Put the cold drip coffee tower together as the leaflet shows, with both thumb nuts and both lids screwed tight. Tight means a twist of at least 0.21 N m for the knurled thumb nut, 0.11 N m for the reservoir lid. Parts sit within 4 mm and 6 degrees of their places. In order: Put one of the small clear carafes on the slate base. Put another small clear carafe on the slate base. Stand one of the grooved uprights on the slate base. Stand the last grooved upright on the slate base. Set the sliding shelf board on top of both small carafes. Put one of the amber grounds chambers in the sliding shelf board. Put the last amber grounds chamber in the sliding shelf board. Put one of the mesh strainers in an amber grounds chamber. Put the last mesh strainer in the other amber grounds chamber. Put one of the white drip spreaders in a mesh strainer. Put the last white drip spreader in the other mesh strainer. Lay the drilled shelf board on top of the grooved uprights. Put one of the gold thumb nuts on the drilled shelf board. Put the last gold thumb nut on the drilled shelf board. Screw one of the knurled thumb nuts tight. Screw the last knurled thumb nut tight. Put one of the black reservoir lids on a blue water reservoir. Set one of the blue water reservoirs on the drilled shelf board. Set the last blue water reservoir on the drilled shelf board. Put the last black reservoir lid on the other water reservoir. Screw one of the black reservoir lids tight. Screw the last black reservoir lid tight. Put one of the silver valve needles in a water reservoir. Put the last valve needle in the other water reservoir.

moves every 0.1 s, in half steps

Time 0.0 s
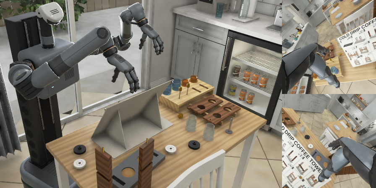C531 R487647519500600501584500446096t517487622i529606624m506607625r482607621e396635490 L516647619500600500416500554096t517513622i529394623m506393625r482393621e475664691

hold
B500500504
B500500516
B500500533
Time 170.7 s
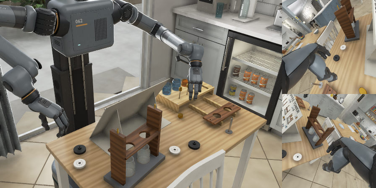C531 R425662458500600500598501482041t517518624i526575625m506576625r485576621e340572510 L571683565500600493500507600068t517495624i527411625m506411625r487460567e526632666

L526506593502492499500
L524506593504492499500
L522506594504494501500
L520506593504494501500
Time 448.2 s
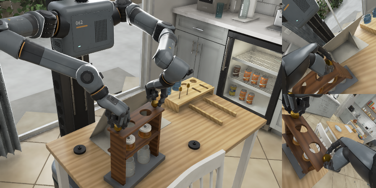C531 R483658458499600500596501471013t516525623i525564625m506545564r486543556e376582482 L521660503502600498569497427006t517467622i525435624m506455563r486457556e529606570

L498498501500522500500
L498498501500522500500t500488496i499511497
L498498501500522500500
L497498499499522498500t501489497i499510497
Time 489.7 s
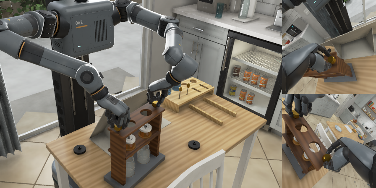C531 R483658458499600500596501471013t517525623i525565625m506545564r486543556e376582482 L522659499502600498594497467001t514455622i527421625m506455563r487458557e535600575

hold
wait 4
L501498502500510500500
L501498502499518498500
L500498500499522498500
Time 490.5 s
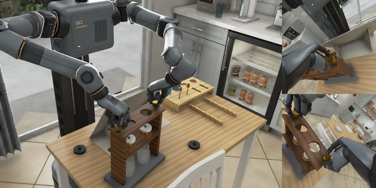C531 R483658459499600500596501471013t517525623i525565625m506545564r486543556e376582482 L522659499502600497591497460001t514455622i527420625m506455563r487458557e534600574

L500498500502524499500
L501498502502524499500
Rt502515496 L503498501501522497500
L501500502501522497500
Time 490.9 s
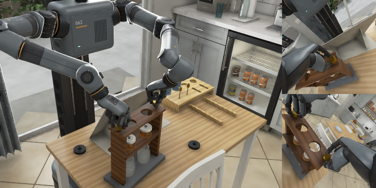C531 R483658459499600501596501471013t518526623i525566625m506545564r486543556e376582482 L521659498502600498583497445000t513450620i526424625m506455563r487458557e530600570

L501500502501522497500t508477488i498529492r500499499
L505498502499522498500t508478489
L503498501499522498500
Rt501511498 L503498501501522497500t506482492i498523492
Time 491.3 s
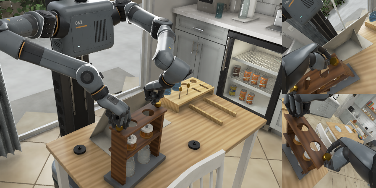C531 R484658459500600500596501471012t518528623i525568625m506545564r486543556e376582482 L519659498502600497573497432000t516441617i525435623m506453563r486457556e526600567

L503500501501522497500t505484494
L503500503501522497500t505484493i499519493
L501500502501522497500t505483492i499519493
L503500501501522497500i499520492
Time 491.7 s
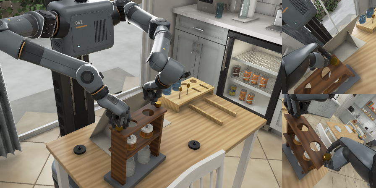C531 R484658459499600500596501471012t517528623i525568625m506545564r486543556e376582482 L518659498502600498561497421000t516442619i525437623m506453564r486457556e523600564

L503500501499522498500
L501500504500522500500t502503501i500504499m500504510r500502510
L501500504502522499500t503493495i499515495m500504507r500502507
L501500502501522497500t504483489i498524490m500503504r500501503
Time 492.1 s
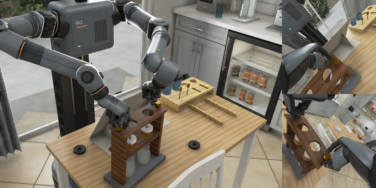C531 R484658459499600500596501471012t517528623i525568625m506545564r486543556e376582482 L518659499502600498548497412000t517443619i525437623m506456567r487459563e522600563

L501500502501522497500m500500499r500500497
L501500504499522498500t504483491m500500498
L504500505499522498500t501509504i500499501m500501509r500501505
L500500500500500500500t502498499i499509497m500502507r500500504
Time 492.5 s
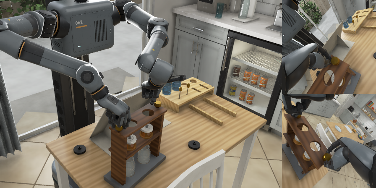C531 R484658459499600500596501471012t517528623i525568625m506545564r486543556e376582482 L517659499502600497534497406000t517445620i525437624m506456568r487460563e521599563

Lt504487492i499520491m500501503r500499501
Rt502511497i498482494 Lt504480488i498525488m500500497r500500497
Lt504481489r500500497
Lm500500497r500500497
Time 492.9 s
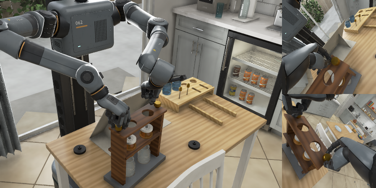C531 R483658458499600500596501471012t517527623i525567625m506545564r486543556e376582482 L516659499502600498538497408000t516443619i525440623m506455568r487459561e521599562

L500500500t505483490m500500498
Lt504491495i499517493m500501499r500500499
Lt500515503i500500499m500502503r500501503
Lt500534506i501483502m500503505r500500506
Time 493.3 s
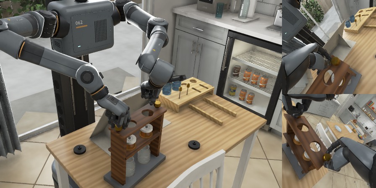C531 R483658458499600500596501470012t517527623i525566625m506545564r486543556e376582482 L516659499502600498539497408000t516450620i525439623m506456569r487460562e521599562

Lt500536505i502480502m500502505r500500506
Lt501530502i502480501m500500505
Rt503515496i499485495 Lt501518499i501488499
Li501497500
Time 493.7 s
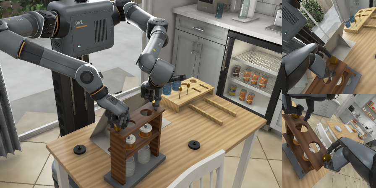C531 R483658459499600500596501470013t517525623i525565624m506545564r486543556e376582482 L516659499502600497539497408033t517486624i527416624m506456575r487460566e521599562

Li500502500
hold
hold
hold
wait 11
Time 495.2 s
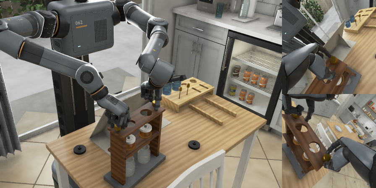C531 R483658459499600500596501471013t517525623i525565624m506545564r486543556e376582482 L516659499502600498539497408034t517488623i527419625m506456575r487460566e521599562

L500500500500494500500
L500500500498478501500
L501500502499460503500
L501500502499454503500
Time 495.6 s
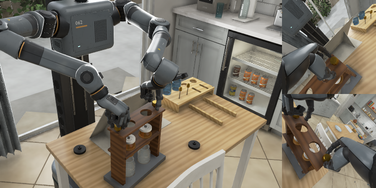C531 R483658459499600500596501471013t517525623i525565624m506545564r486543556e376582482 L516659499502600497556497417034t517488623i527419625m506456575r487460566e523600564

L502500499499454503500
L500500500499454503500
L500498500499452503500
L500500500498452501500
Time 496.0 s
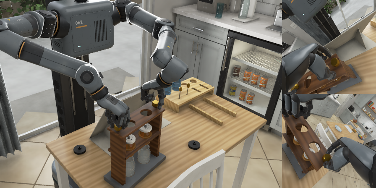C531 R483658459499600500596501471013t517525623i525565624m506545564r486543556e376582482 L517659499502600497581497442034t517488623i527419625m506456575r487460566e529602569

L501500502498452501500
L501500502499454503500
L502500499499454503500
L502500499499454503500
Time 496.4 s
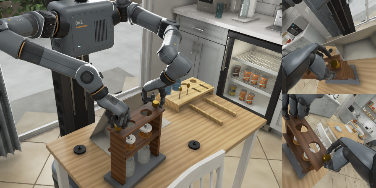C531 R483658459499600500596501471013t517525623i525565624m506545564r486543556e376582482 L517659499502600497597497474034t517488623i527419625m506456575r487460566e535604577

L500500500499460503500
L498500501499478503500
hold
L500500500500500500500
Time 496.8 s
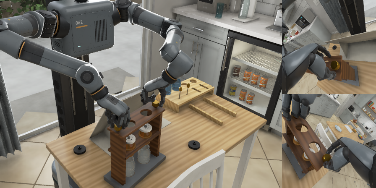C531 R483658459499600500596501471013t517525623i525565624m506545564r486543556e376582482 L517659499502600497599498488034t517488623i527419625m506456575r487460566e539605582

hold
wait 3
Lt500495500i500504500
Lt500494500i499505500
Li499505500
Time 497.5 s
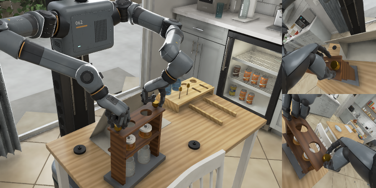C531 R483658459499600500596501471013t517525623i525565624m506545564r486543556e376582482 L517659499502600497599498488029t517485623i526422625m506456575r487460566e539605582

Lt500496500i500505500
Lt500497500i500504500
Lt500497500i500504500
Lt500501500i500504500
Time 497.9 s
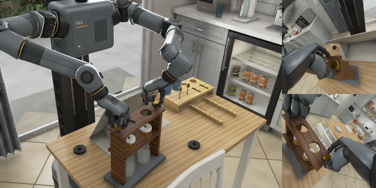C531 R483658459499600500596501471013t517525623i525565624m506545564r486543556e376582482 L517659499502600497599498488023t517482623i526427625m506456575r487460566e539605582

Lt500502500i499504500
Li499504500
Li499504500
Li499504500
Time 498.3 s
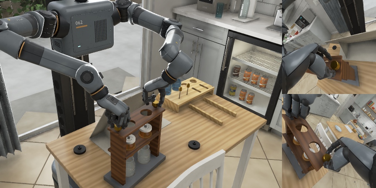C531 R483658459499600500596501471013t517525623i525565624m506545564r486543556e376582482 L517659499502600497599498488022t517484623i525432625m506456575r487460566e539605582

Li499504500
Li499504500
Li499504500
Li499504500
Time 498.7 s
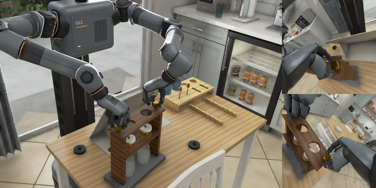C531 R483658459499600500596501471013t517525623i525565624m506545564r486543556e376582482 L517659499502600497599498488020t517484623i525437625m506456575r487460566e539605582

Li499504500
Li499504500
Li499505500
Li499505500
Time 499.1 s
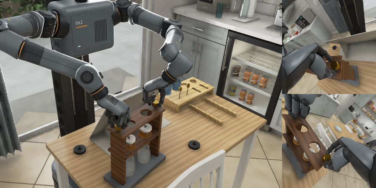C531 R483658459499600500596501471013t517525623i525565624m506545564r486543556e376582482 L517659499502600497599498488018t517484623i524442625m506456575r487460566e539605582

Li499505500
Li499505500
Lt501492500i500505498m500500499
Lt501483498i499513494m500500497r500500498
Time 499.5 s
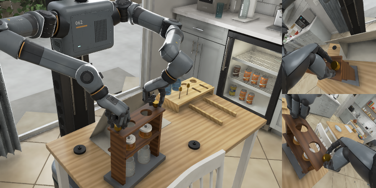C531 R483658459499600500596501471013t517525623i525565624m506545564r486543556e376582482 L517659499502600497599498488015t517483624i524447625m506456575r487460566e539605582

Lt501483497i499513493r500500497
Lt502484497i499513494m500500497
Lt503485497i499514494m500500497r500500497
Lt503485496i499516493m500500497r500500497
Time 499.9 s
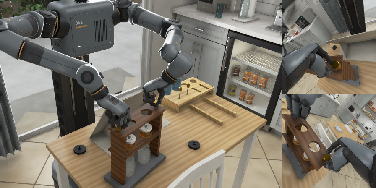C531 R483658459499600501596501471013t517526623i525565625m506545564r486543556e376582482 L516659499502600497599498488000t515470622i524452623m506456571r487460563e539605581

Lt504484495i499518491m500500497
Rt501515496i499486495 L503498501t503486495i498518490m500500497r500500497
Lt504485494i499520487m500500497
L502500499t504484493i498521486m500500497r500499497
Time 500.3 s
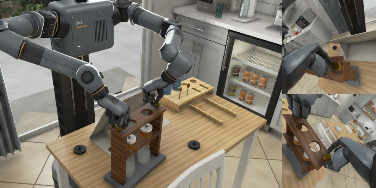C531 R483658459499600501596501471013t517526623i525566625m506545564r486543556e376582482 L516659499501600497599498488000t515463620i523456622m506456567r487459559e539605581

Lt502512503i501492503m500500499r500499500
L503498501t503502504m500500509r500501508
L503498501t502500503
Lt501496501
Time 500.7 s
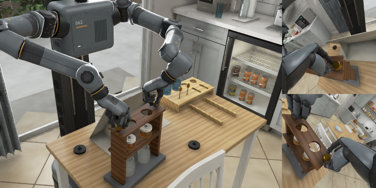C531 R483658459499600501596501471013t517526623i525566624m506545564r486543556e376582482 L516659499502600497599498488000t515466623i524449625m506457573r487460565e538605581

Lt501494500
R500500500 L500500500
Lt502495500
Lt502495500
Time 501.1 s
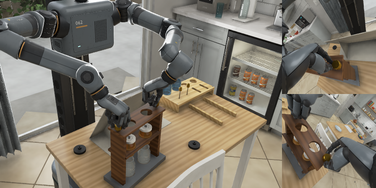C531 R483658459499600500596501471013t517526623i525566624m506545564r486543556e376582482 L516659498502600497599498488000t515462624i524448625m506456575r487460567e538605581

Lt502492498i499508497m500500499r500500499
Lt503481492i498520491m500500497r500500497
Re504492499 Lt505472486i498528484
L499496498t504479491i498521489m500500497r500500497
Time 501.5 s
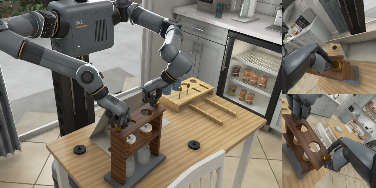C531 R483658459499600501596501470013t517526623i525566624m506545564r486543556e376581482 L516659498502600497599498488000t514457622i524452624m506456573r487460564e538605581

L500492494t505489496i499513494m500500497r500500497
L502486493500492500500t506495498i500508496m500500497r500500497
L501478496503484501500t506494498i499508496m500500497r500500497
L499476498503482503500t506492497i499510495m500500497r500500497
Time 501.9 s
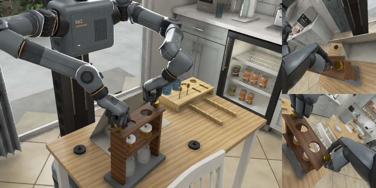C531 R483658459499600500596501470013t516526623i525566624m506545564r486543556e376581482 L516656497502600498600498494000t512453620i523456622m506456569r487460561e538603581

L500480500503484501500t506491497i499510495m500500497
L502484499503486501500m500500497r500499498
L500488500503490501500m500500497
Lt506492497i499509496m500500497r500499499
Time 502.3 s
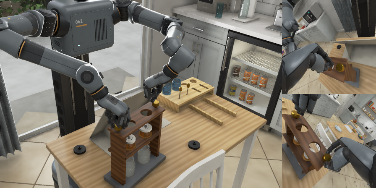C531 R483658459499600500596501471013t516526623i525566624m506545564r486543556e376581482 L516652497501600500600499504000t512453621i523457622m506456566r487459558e540602582

L500498500500498500500m500499498r500499499
Lr500499499
Lt505500501i500499500m500500502r500499501
Lm500501504r500500503
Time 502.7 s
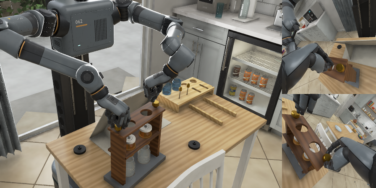C531 R483658459499600500596501471013t516526623i525566624m506545564r486543556e376581482 L516652497501600500600499505000t512455622i523456623m506455565r487458558e540602583

Lt504498500i500497501m500501504r500501504
Lt503503502i501488504m500501507
Lt500518504i502475506m500501521
Lt504540504i504455504m500477547r500500503
